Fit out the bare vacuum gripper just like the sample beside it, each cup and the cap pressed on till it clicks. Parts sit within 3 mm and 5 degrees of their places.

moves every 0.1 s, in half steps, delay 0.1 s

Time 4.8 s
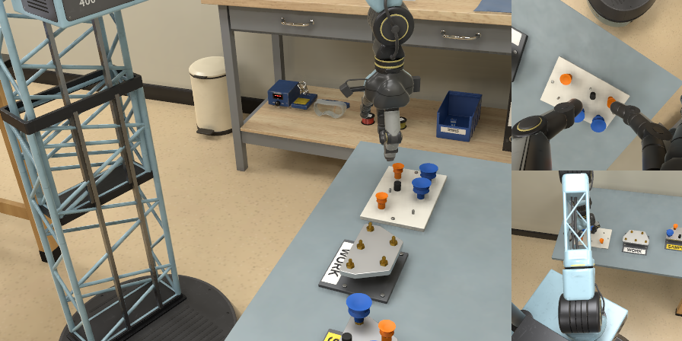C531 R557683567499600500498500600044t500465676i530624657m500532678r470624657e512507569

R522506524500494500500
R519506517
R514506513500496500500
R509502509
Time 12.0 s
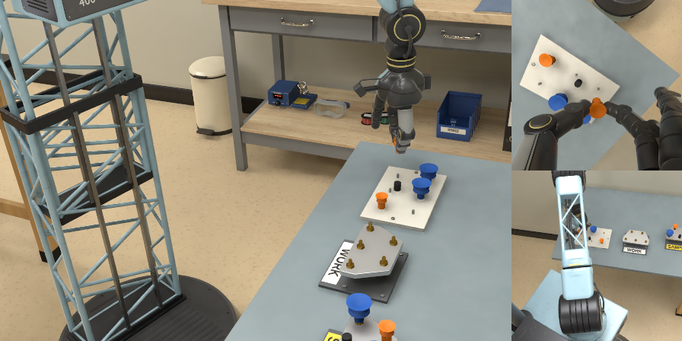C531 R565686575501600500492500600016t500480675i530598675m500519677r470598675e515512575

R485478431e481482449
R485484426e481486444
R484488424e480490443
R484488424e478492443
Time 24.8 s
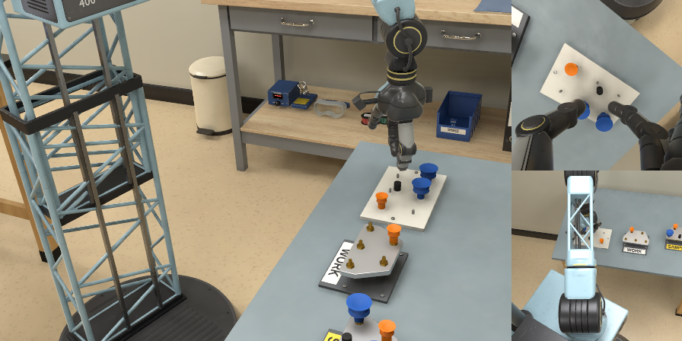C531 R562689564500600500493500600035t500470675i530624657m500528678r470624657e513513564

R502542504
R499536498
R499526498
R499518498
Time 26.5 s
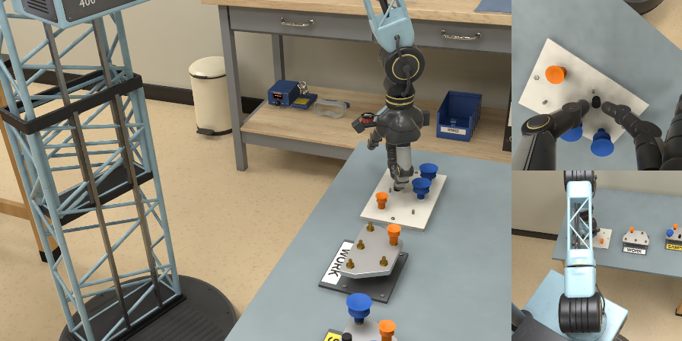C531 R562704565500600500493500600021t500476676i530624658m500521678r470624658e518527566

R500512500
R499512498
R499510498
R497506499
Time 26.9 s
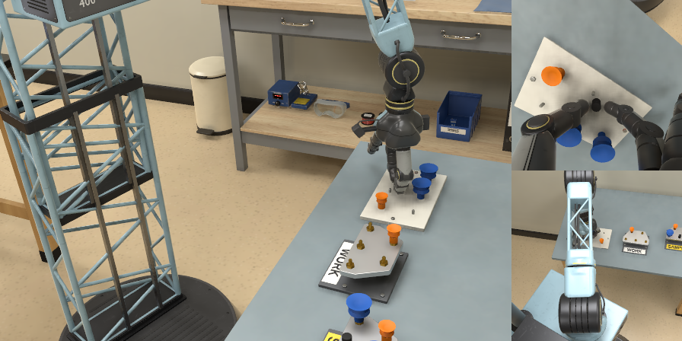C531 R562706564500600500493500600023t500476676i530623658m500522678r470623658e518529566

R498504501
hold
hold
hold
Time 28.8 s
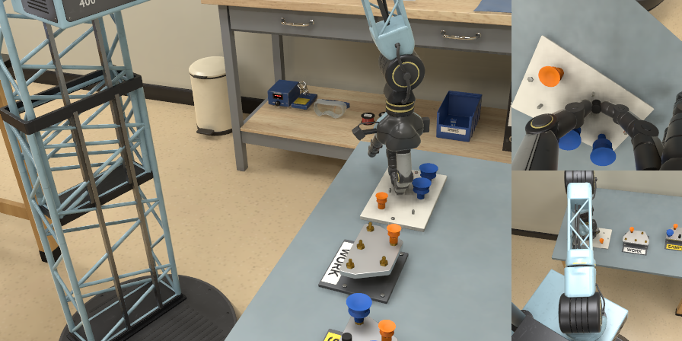C531 R562707565500600500493500600010t500482675i530618662m500515677r470618662e518530566

Ri500492506r500492506
Ri500492505r500492505
Ri500492505r500492505
R499498498i500492505r500492505
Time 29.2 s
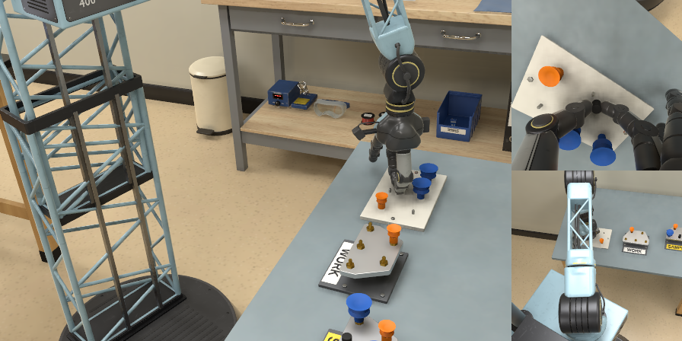C531 R562707565500600500493500600010t500482675i530609669m500515677r470609669e518530566

R499494498i500492505r500492505
R500488500
R500482500
R500474500
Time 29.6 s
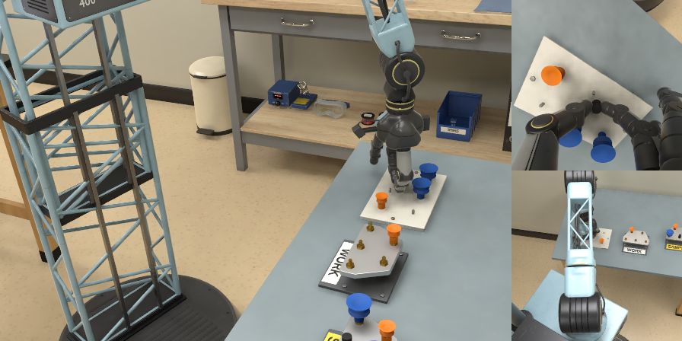C531 R562705565500600500493500600010t500482675i530601674m500515677r470601674e518528566

R499468498
R499460498
R498452501
R496446497
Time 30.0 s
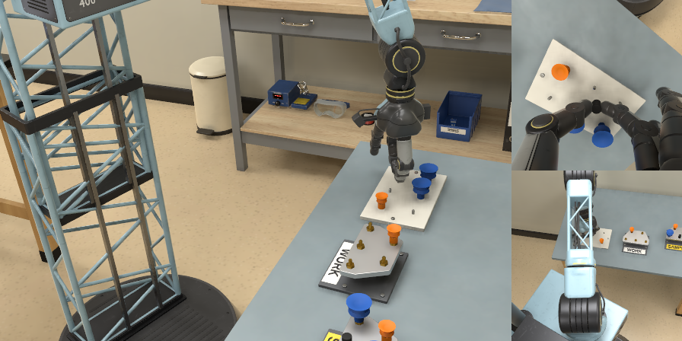C531 R562696564500600500493500600010t500482675i530600674m500515677r470600674e516520566

R495442491
R489448476e481454485
R480458459e478462473
R473470442e475470459
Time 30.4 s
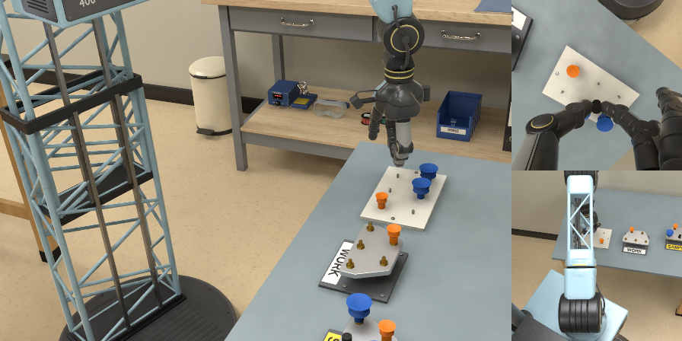C531 R560686561500600500493500600010t500482675i530600674m500515677r470600674e513512564

R469480430
R467486427
R467488427
R465490428
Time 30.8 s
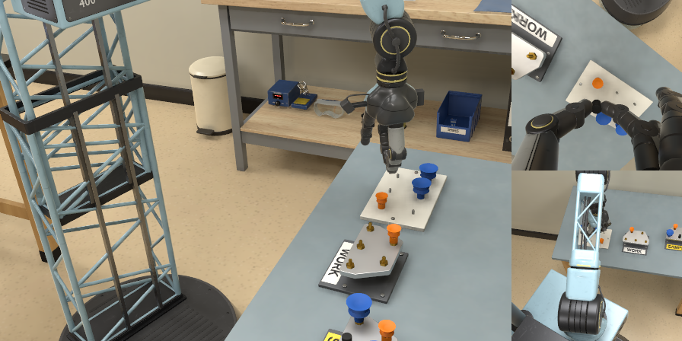C531 R554682546500600500493500600010t500482675i530600674m500515677r470600674e507507554

R464494426
R466496425
R469500426
R470500428
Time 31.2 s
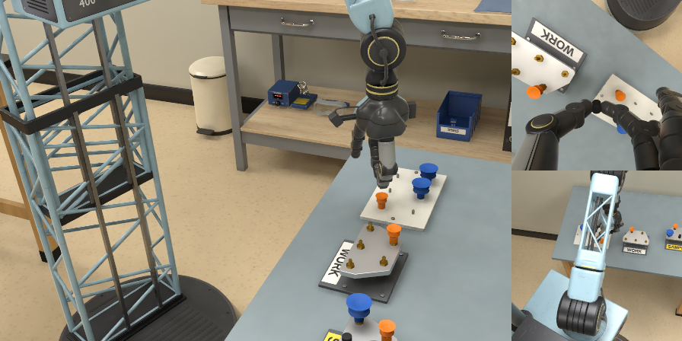C531 R546681530500600500493500600010t500482675i530600674m500515677r470600674e501505541

R468500433
R470502437
R471504438
R474506444e479508466
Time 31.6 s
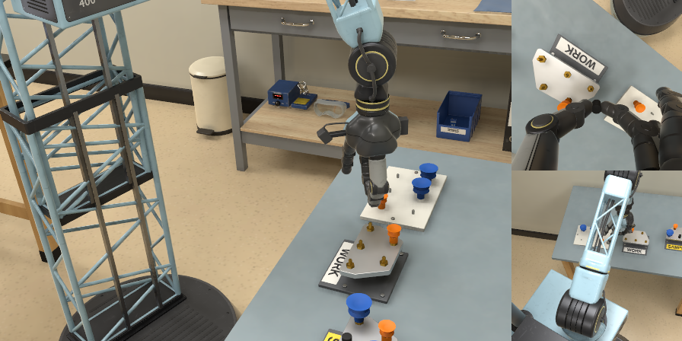C531 R540681515500600500493500600010t500482675i530600674m500515677r470600674e494506530

R476508452
R480512459
R483512464
R485512469
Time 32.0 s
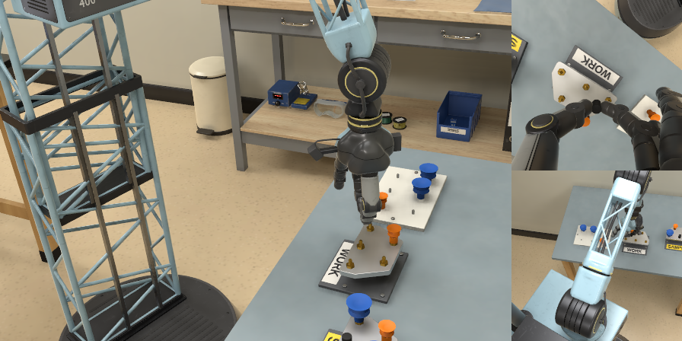C531 R535683505500600500493500600010t500482675i530600674m500515677r470600674e490508523

R489512476
R492512486
R495510491
R497504495
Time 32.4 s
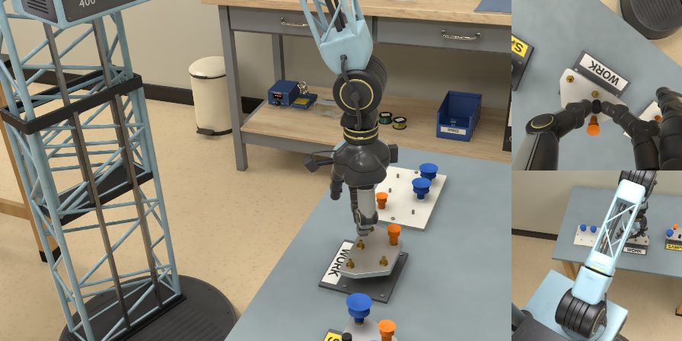C531 R533686501500600500493500600010t500482675i530600674m500515677r470600674e488511519

hold
R500500500
hold
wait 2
R500502500
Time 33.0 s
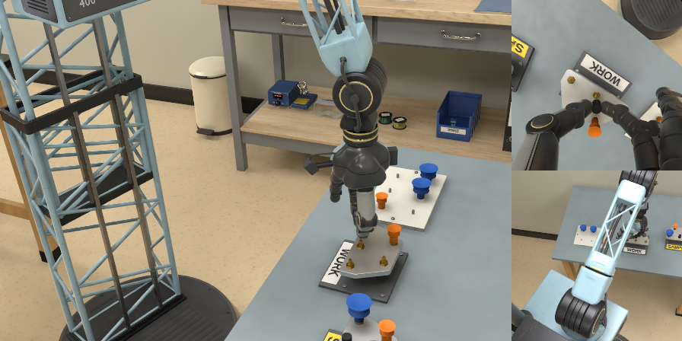C531 R533686500500600500493500600010t500482675i530600674m500515677r470600674e488511518

R500504500
R500508500
R500508500502500499500
R498510501
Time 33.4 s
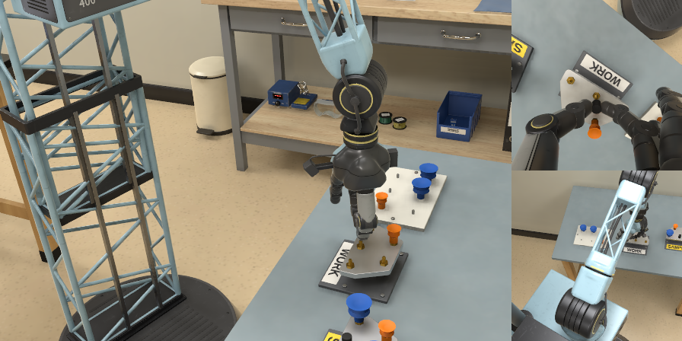C531 R533688500500600500493500600010t500482675i530600674m500515677r470600674e488512518

R497510499502500499500
R498510501
R500508500
R499506498
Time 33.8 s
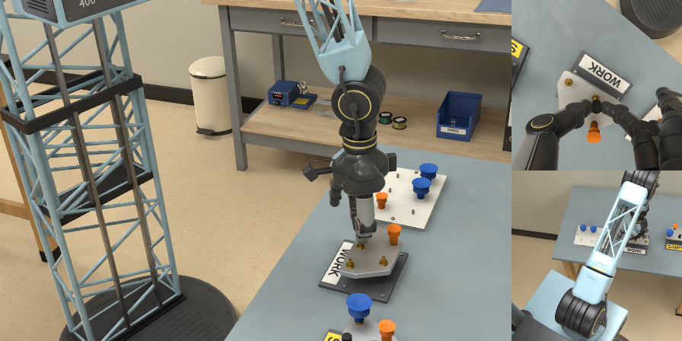C531 R532690500501600501493499600010t500482675i530600674m500515677r470600674e487514516

hold
R499502498502500499500
hold
hold
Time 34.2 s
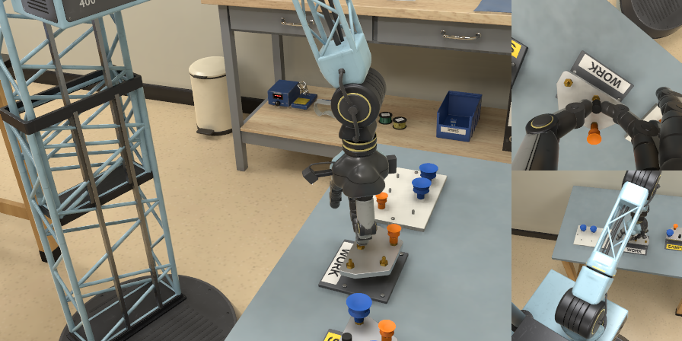C531 R532691500501600502493498600010t500482675i530600674m500515677r470600674e487515516

hold
hold
R502500499
R502502499
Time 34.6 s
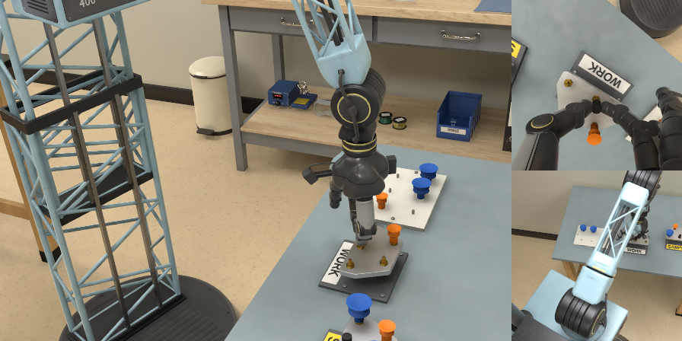C531 R532691500501600502493498600010t500482675i530600674m500515677r470600674e487515515

R502504499
R500504500
R498504501
R498504501
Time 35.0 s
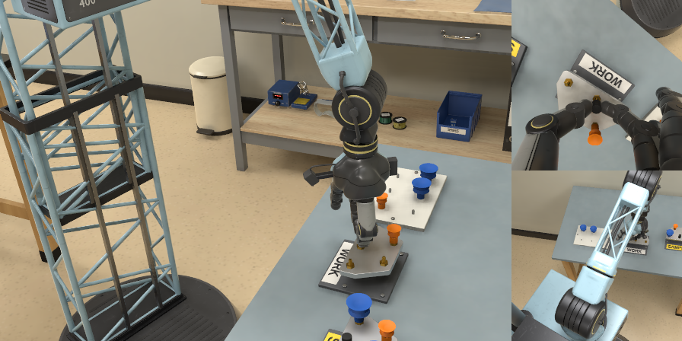C531 R533691500501600502493498600010t500482675i530600674m500515677r470600674e487516515

R498504501
R500504500
R499506498
hold
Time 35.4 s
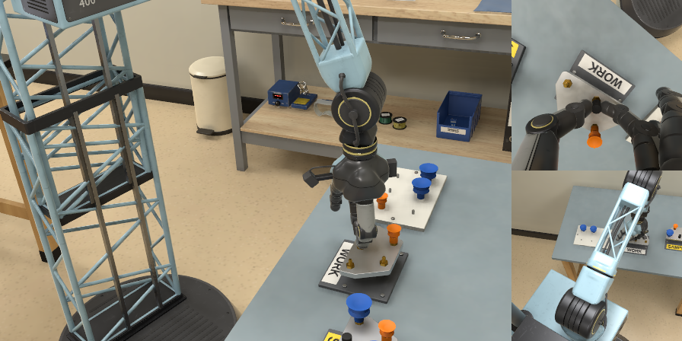C531 R533692500501600502493498600010t500482675i530600674m500515677r470600674e487517515

R500504500
R500504500
R500506500
R500504500
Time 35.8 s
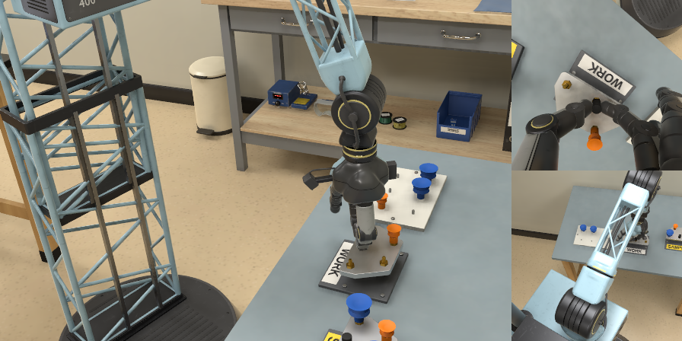C531 R532694500501600502493498600010t500482675i530600674m500515677r470600674e488518515

R500504500
R502504499
R500504500
R500504500
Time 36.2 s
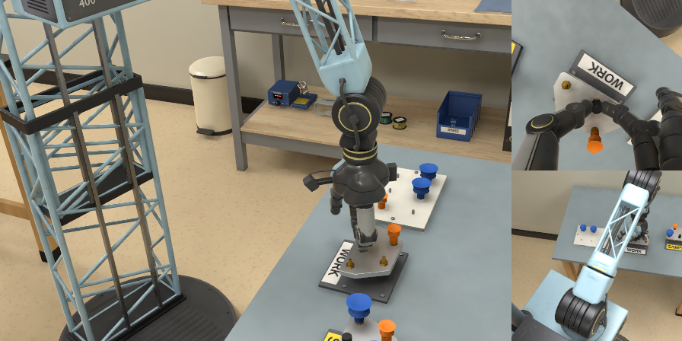C531 R533694500501600502493498600010t500482675i530600674m500515677r470600674e488519515

R500506500
R500506500
R500508500
hold
R500500500
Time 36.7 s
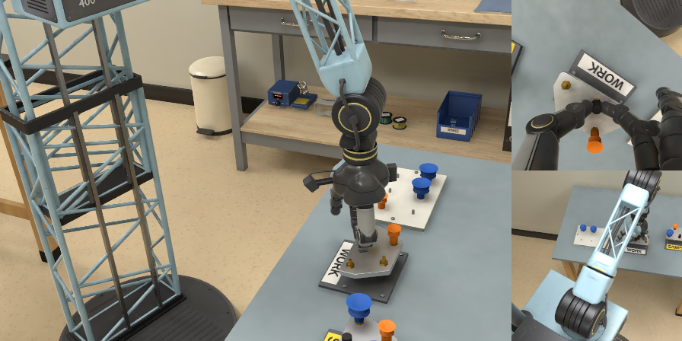C531 R533695500501600502493498600009t500482675i530600674m500515677r470600674e488519515

hold
hold
hold
hold
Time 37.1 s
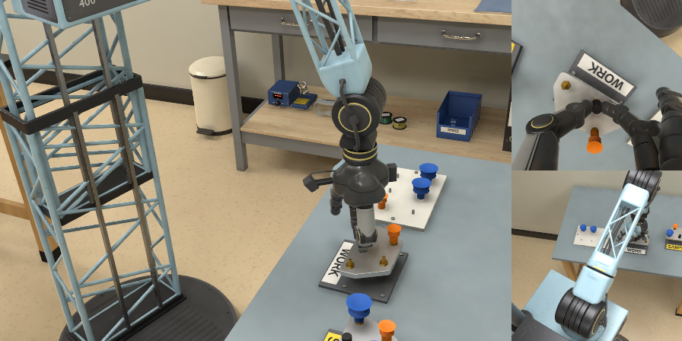C531 R533694500501600502493498600010t500482675i530600674m500515677r470600674e488519515

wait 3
R500498500
R500496500
hold
R500496500
R500494500
hold
hold
R500500500
hold
hold
